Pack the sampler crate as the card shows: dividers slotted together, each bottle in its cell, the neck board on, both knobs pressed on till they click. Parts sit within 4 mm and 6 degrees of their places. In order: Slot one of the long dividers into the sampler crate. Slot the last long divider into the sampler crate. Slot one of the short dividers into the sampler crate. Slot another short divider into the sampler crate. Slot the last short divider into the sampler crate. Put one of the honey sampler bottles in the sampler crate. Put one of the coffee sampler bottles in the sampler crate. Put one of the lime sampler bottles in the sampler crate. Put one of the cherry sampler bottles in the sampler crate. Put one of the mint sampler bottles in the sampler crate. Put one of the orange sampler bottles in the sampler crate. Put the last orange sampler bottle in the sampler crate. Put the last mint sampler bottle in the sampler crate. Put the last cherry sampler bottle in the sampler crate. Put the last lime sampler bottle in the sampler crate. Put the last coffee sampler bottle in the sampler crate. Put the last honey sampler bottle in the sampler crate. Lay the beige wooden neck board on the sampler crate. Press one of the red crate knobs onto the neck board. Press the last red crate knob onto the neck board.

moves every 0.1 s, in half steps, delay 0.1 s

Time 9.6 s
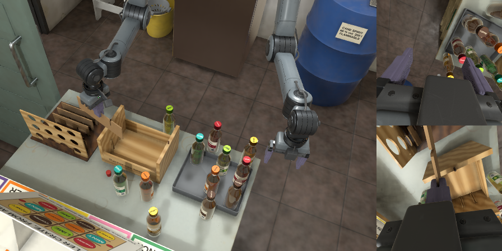C552 R439756457499600501562500578003e465705541 L593740403501600501402501518094e595697493

R596498465499508498500
R594498466500510500500
R588500468500510500500
R575500472500506500500
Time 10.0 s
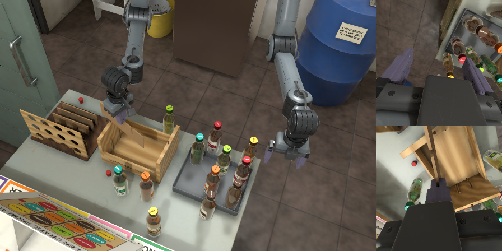C552 R458756450499600501567500574003e467704538 L593740403501600501402501518094e595697493

R558500479500504500500
R532500490
R510500497499502498500
hold
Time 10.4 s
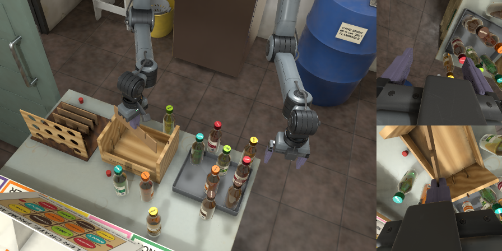C552 R468756447499600501569500572003e469703533 L593740403501600501402501518094e595697493

hold
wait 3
R498500501
hold
hold
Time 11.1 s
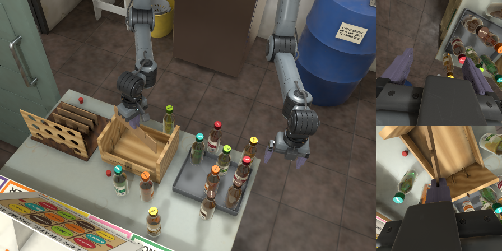C552 R468756447500600501569500572003e470704533 L593740403501600501402501518094e595697493

hold
R500528500500494500500
R500558500500486500500
R501566502500478500500
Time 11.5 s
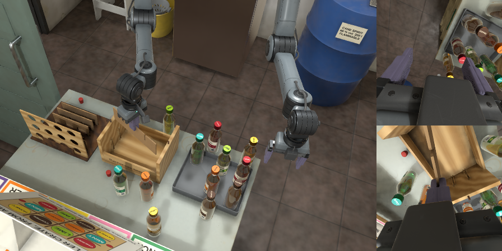C552 R468762447500600501566499575003e473704533 L593740403501600501402501518094e595697493

R498562501498472501500
R500554500498468501500
R502544499498468501500
R499532498498472501500
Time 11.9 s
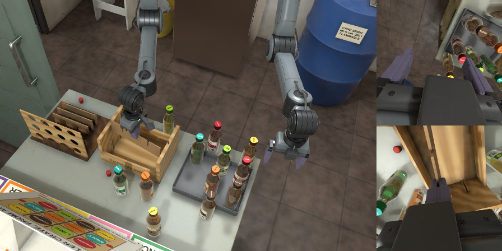C552 R468775447499600500547500589003e479704533 L593740403501600501402501518094e595697493

R499526498500478500500
R499530498500488500500
R499534498e503498495
R500542500
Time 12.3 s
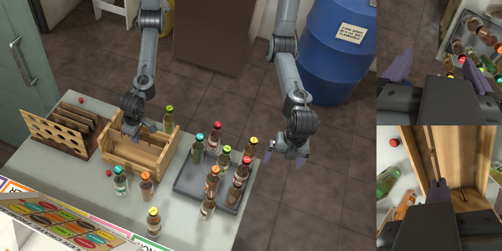C552 R468781447499600500537500593003e480703532 L593740403501600501402501518094e595697493

R498548501
R500554500
R500558500
R498556501
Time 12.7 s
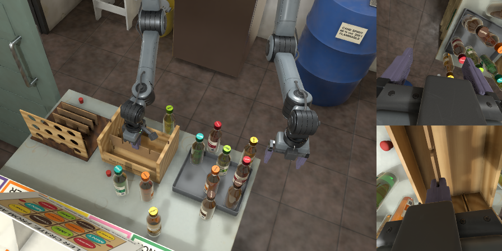C552 R468792447499600500537500593003e481702529 L593740403501600501402501518094e595697493

R498548501
R500528500
R500508500
hold
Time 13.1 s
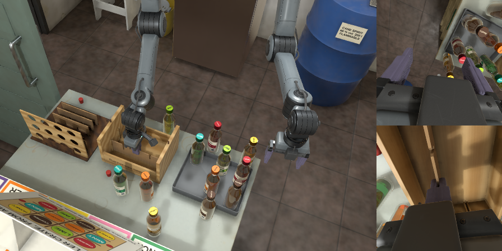C552 R468800447500600500537500593003e481700524 L593740403501600501402501518094e595696493

hold
R498504501500500500514
R498504501500500500512
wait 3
R500498500
